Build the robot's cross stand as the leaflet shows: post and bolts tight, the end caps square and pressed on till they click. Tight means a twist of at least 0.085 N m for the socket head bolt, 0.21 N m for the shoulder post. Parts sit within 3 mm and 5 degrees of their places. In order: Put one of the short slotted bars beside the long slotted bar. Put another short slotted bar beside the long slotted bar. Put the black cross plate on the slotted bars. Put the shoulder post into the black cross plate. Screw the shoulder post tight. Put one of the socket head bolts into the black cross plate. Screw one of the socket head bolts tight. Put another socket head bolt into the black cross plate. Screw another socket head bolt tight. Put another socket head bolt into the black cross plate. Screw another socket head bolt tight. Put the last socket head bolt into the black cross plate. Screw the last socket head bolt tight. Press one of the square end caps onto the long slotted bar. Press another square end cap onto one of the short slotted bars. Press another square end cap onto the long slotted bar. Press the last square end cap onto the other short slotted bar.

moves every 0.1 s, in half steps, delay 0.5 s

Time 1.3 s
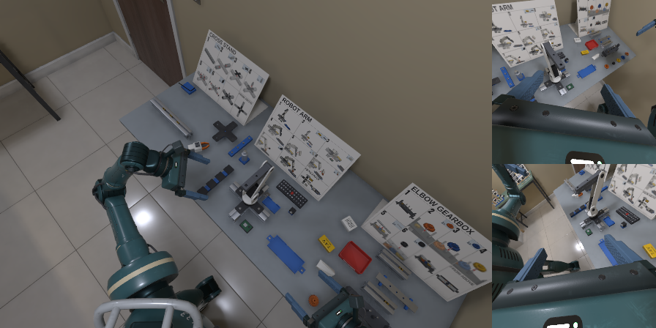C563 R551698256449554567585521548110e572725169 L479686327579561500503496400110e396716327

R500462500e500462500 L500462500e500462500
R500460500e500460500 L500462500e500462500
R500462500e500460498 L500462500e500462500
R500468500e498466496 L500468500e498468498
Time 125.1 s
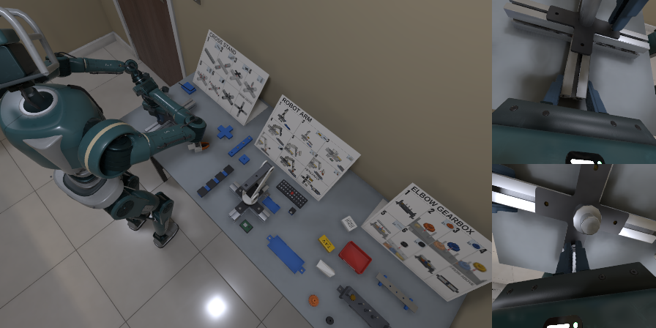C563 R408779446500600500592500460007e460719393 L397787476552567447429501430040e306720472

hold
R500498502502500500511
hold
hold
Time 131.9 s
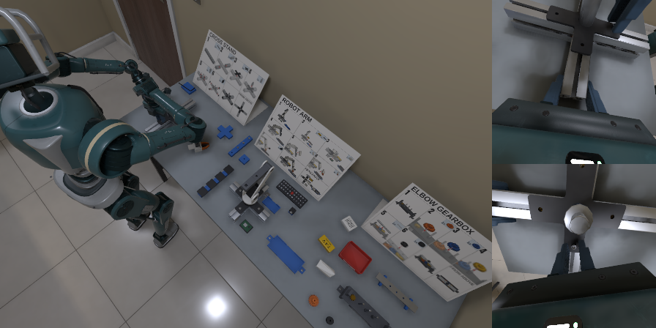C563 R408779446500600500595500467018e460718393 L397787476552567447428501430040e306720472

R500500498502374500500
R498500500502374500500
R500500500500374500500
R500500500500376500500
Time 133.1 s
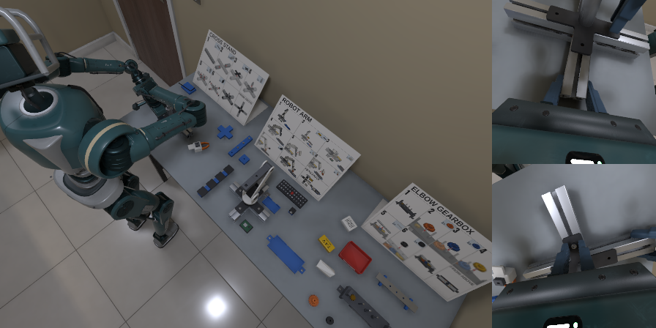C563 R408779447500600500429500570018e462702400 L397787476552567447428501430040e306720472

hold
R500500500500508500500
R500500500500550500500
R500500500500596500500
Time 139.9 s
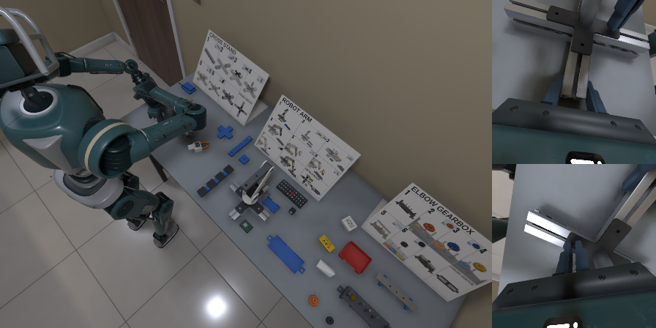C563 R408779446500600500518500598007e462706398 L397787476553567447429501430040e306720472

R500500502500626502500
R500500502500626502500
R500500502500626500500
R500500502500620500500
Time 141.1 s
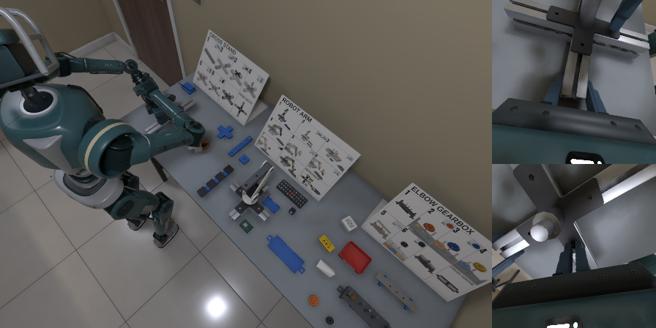C563 R408780446500600500548500412007e458723391 L397787476553567447429501430040e306720472

hold
R500500500500490500500
R500500500502450500500
R500500500502404500500
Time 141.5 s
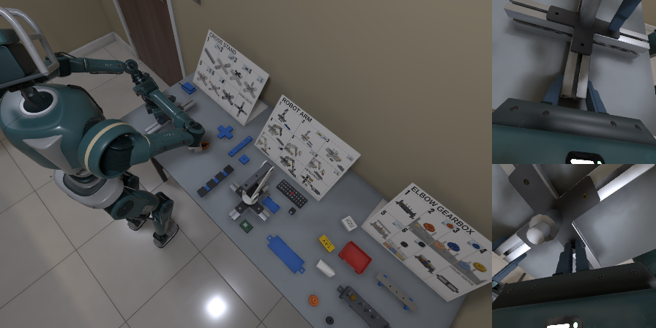C563 R408780446500600500543500410007e458723391 L397787476553567447429501430040e306720472

R500500500500380500500
R500500498500376500500
R498500498500374500500
R500500500502374500500
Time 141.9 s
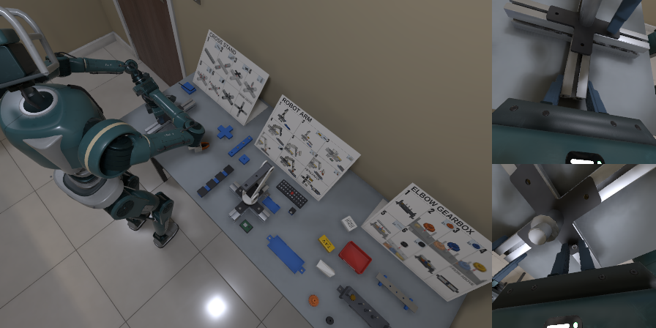C563 R408780447500600500545500411018e458723391 L397787476553567447429501430040e306720472

R500498500502374500500
R500498500502374500500
R500500500500374498500
R498500500500376500500
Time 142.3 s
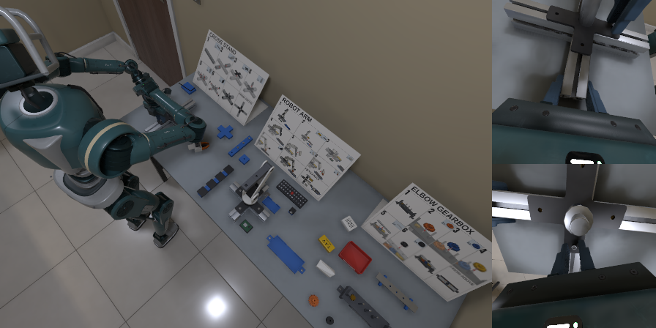C563 R408780447500600500594500467018e460717393 L397787476553567447429501430040e306720472

R500500500500376500500
R500500498502374500500
R500500500502374500500
R500500500500374500500
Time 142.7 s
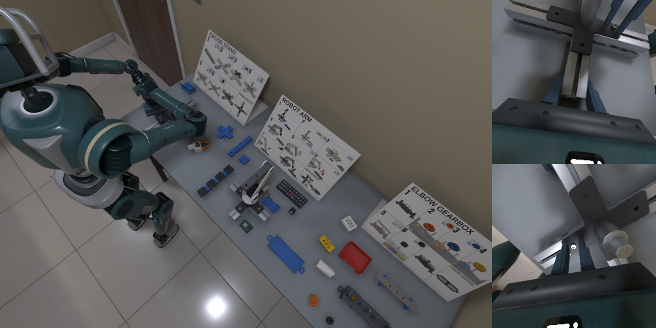C563 R408779447500600501584500554018e462711396 L397787476553567447429501430040e306720472

R500500500500376500500
R500500500500376500500
R500500500502374500500
R500500500502380500500
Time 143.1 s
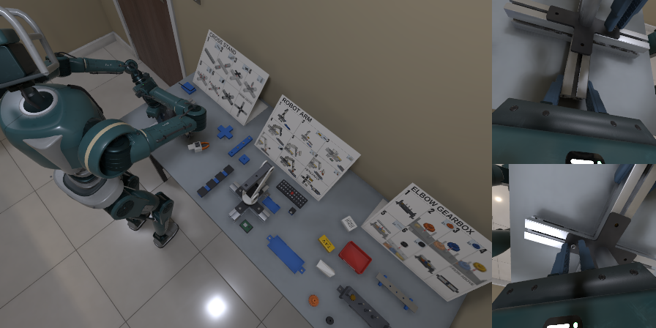C563 R408780447500600501511499599018e462706398 L397787476553567447429501430040e306720472

R500500500500408500500
R500500500500440498482
R500500500500470500500
hold
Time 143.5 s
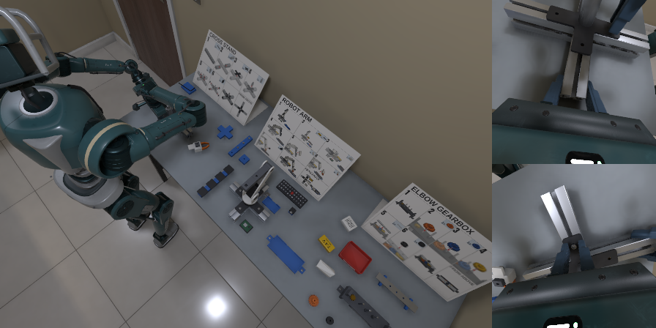C563 R408780447500600500429500571018e462702400 L397787476553567447429501430040e306720472

hold
R500500498500510500500
R500500498500550500500
R500500498498596500500
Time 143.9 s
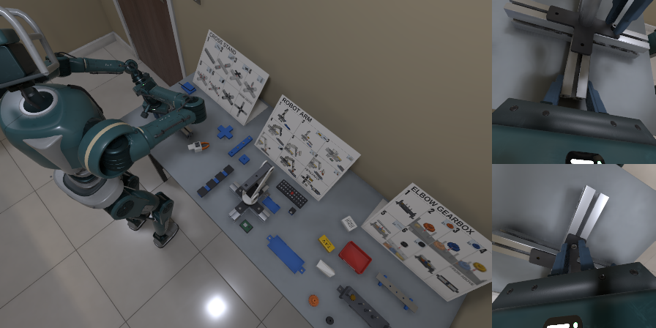C563 R408780447500600500401500511015e462699401 L397787476553567447429501430040e306720472

R500500500498620500500
R500500500498624500500
R500500500500626500500
R500500500500626502500
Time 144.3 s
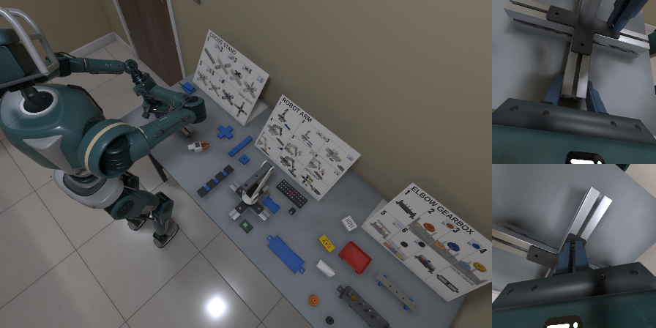C563 R408780447500600501400500509007e462699401 L397787476553567447429501430040e306720472

R500500500500626502500
R498500500498626502500
R498500502498626500500
R498500502500626500500
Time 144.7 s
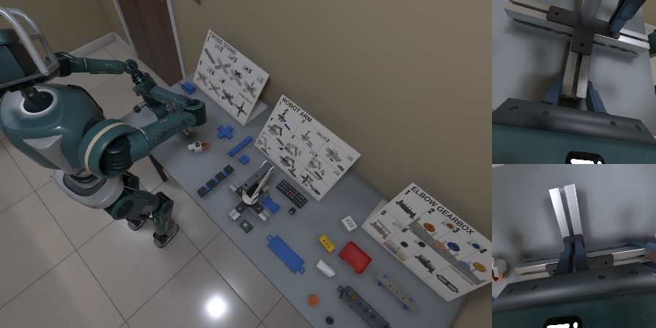C563 R408780447500600500434500575007e462702400 L397787476552567447428501430040e306720472

R500498502500626500500
R500498502500624502500
R500498502500624502500
R500498502500626500500e497520490
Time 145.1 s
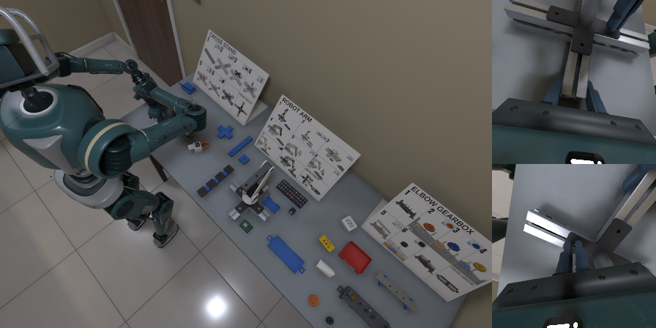C563 R408780446500600500518500598007e462707398 L397787476552567447428501430040e306720472

R500498502500626500500
R500498504500626500500
R500498504500626500500
R500498504500620500500
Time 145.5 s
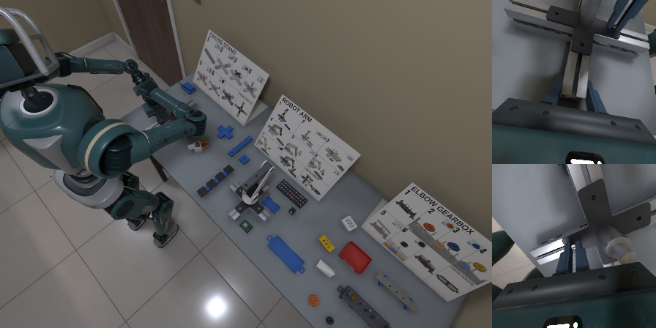C563 R408780446500600500588500547007e461713395 L397787476552567447428501430040e306720472

R502498502500592500500
R502498502502558500500
R502498502502528500500
R502498502500510500500
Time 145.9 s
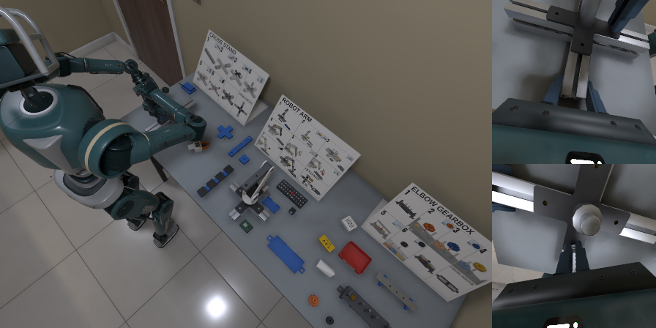C563 R408780446500600500592500460007e460718393 L397787476552567447428501430040e306720472

hold
hold
R502498502502498500511
hold
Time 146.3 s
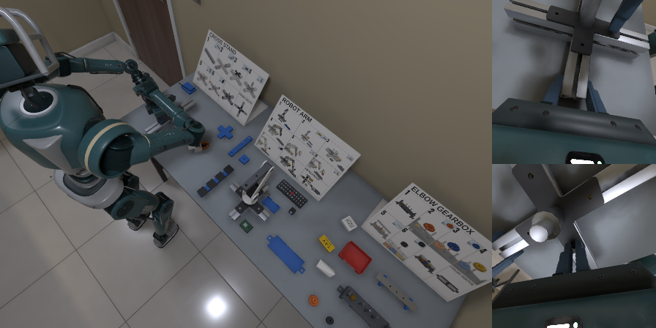C563 R407780446500600500548500412007e458722391 L397787476553567447429501430040e306720472

hold
hold
R498500500500492500500
R500500500500450500500
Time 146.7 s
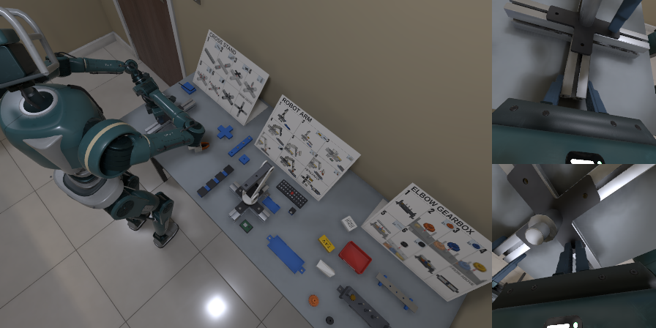C563 R408780446500600500543500410007e458723391 L397787476553567447429501430040e306720472

R500500500500404500500
R500500500500380500500
R500500500502376500500
R500500498502374500500
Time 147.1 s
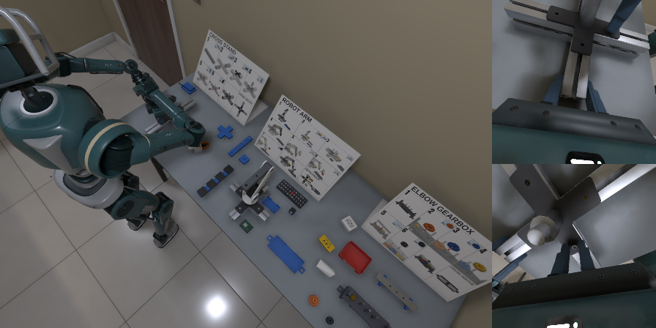C563 R408780447500600501544500410018e458723391 L397787476553567447429501430040e306720472

R500500498502374498500
R498500500500374498500
R498500500500374500500
R500500500500376500500
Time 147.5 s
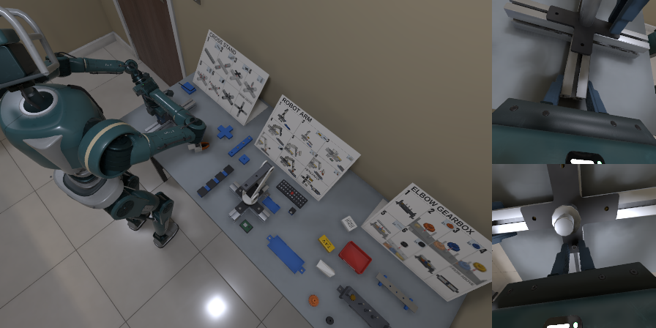C563 R408780447500600500585500447018e460719393 L397787476553567447429501430040e306720472

R502500498500376500500
R500500500500374500500
R500500500502374500500
R500500500502374500500
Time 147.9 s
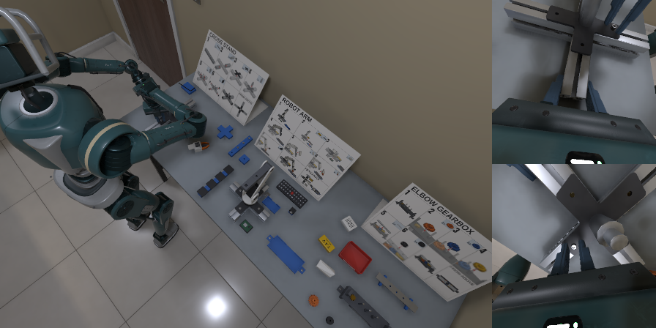C563 R408780447501600500594499534018e461713396 L397787476553567447429501430040e306720472

R500500500500374500500
R500500500500374500500
R500500500500376500500
R500498500500376500500
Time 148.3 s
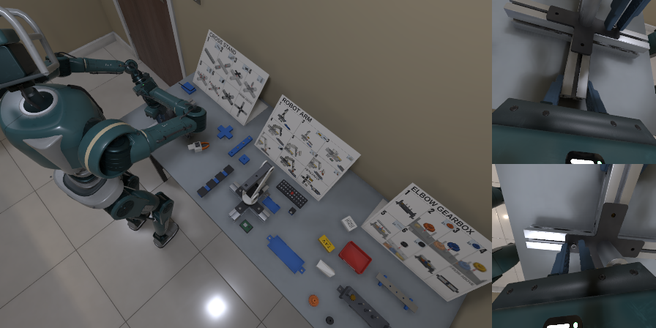C563 R408780447500600500533500595018e462707398 L397787476553567447429501430040e306720472

R498500498500380500500
R500500500502406500500
R500500500500440500482
R500500500500472500500
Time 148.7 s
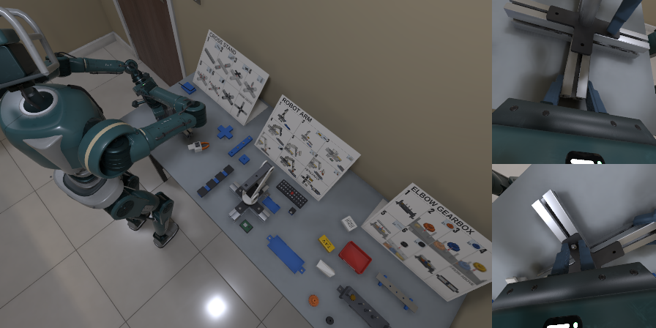C563 R408780447500600500446500584018e462703400 L397787476553567447429501430040e306720472

hold
hold
R500500500500508500500
R500500500500550500500
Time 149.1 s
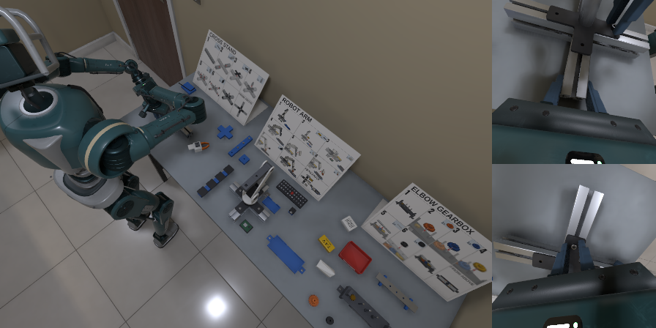C563 R408780447500600501402500519018e462699401 L397787476553567447429501430040e306720472

R500500500500596500500
R500500500498620500500
R500500500498624500500
R500500500500626500500
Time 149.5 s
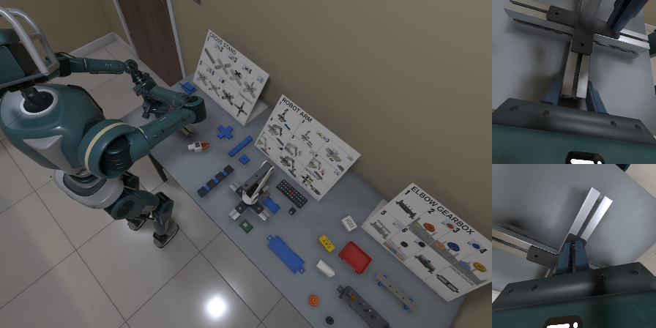C563 R408780447500600500400500507007e462699401 L397787476553567447429501430040e306720472

R500500500500626500500
R500500500500626502500
R500500500500626502500
R500500500498626500500
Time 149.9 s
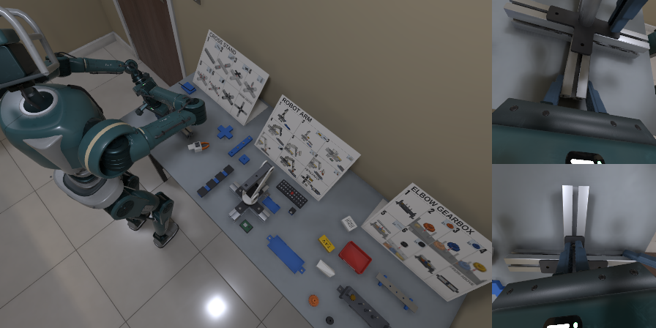C563 R408780447500600500419500559007e462701400 L397787476553567447429501430040e306720472

R500500500498626500500
R500500502500626500500
R500500502500626502500
R500500502500626502500
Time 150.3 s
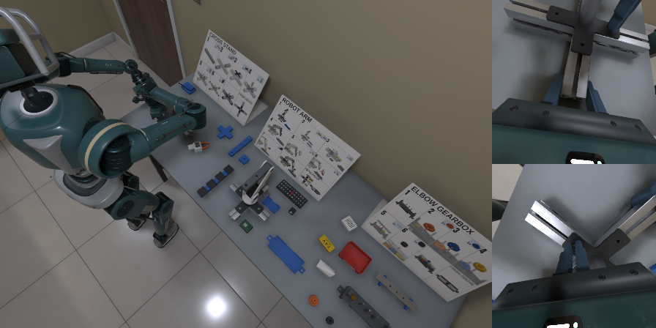C563 R408780447500600501496499600007e462706398 L397787476553567447429501430040e306720472

R500500502500624500500e497520490
R500500502500624500500
R500500502500626500500
R500500502500626502500
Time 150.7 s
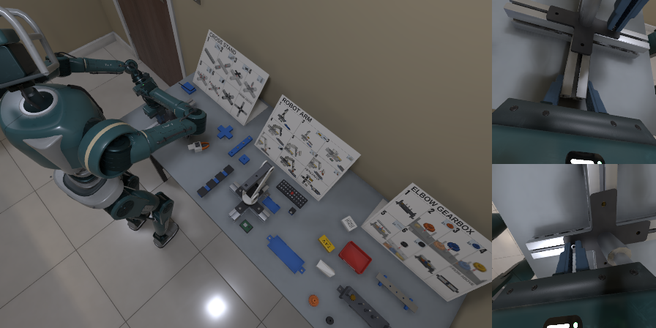C563 R408780446501600500576499565007e461711396 L397787476553567447429501430040e306720472

R500500502500620502500
R500498502500592500500
R500498502500560500511
R500498502500528500500
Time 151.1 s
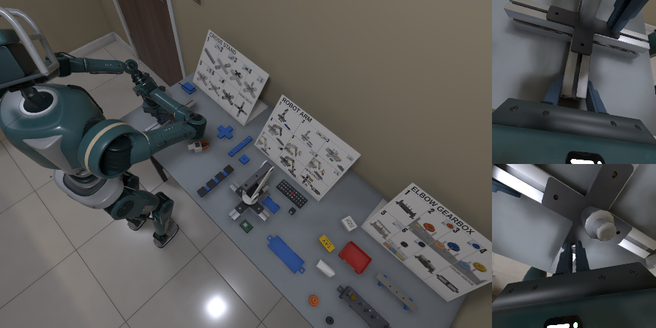C563 R408780446500600500598500482007e460716394 L397787476553567447429501430040e306720472

hold
R500502500500500500500
hold
hold
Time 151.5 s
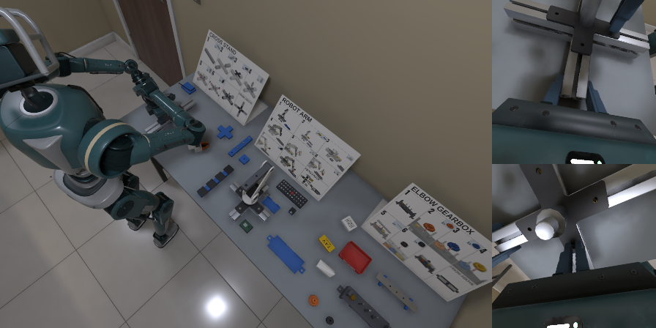C563 R408780446500600500555500416007e459722391 L397787476553567447429501430040e306720472

hold
R500500498500450500500
R500500498500400500500
R500498500502376500500
R500498500502376500500
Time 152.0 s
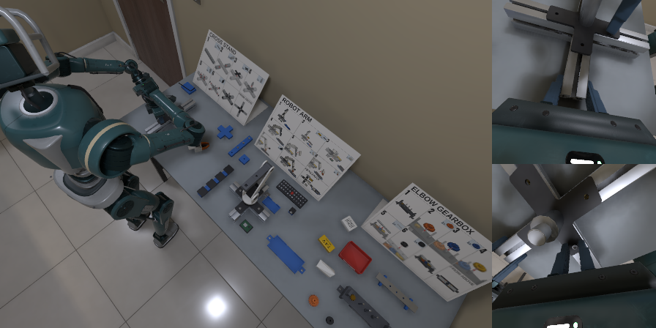C563 R408780447500600500544500410018e458722391 L397787476553567447429501430040e306720472

R498500500500376500500
R498500500500374500500
R500500500500374500500
R500498500502374500500
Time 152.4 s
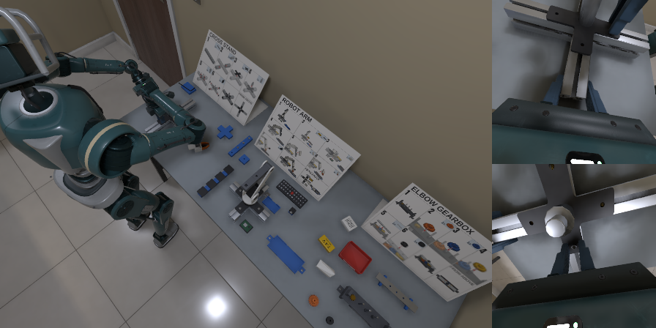C563 R408780447500600500579500438018e459720392 L397787476553567447429501430040e306720472

R500500500502374500500
R500500498502374500500
R500500498500376500500
R500498500500376500500
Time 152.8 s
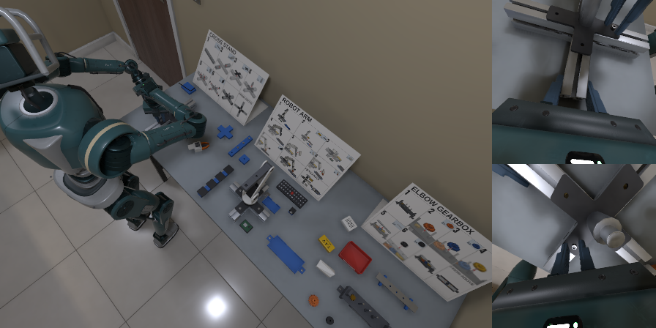C563 R408780447500600500597500523018e461714395 L397787476553567447429501430040e306720472

R500500500500374500500
R500500500502374500500
R500500500502374500500
R500500500500374500500
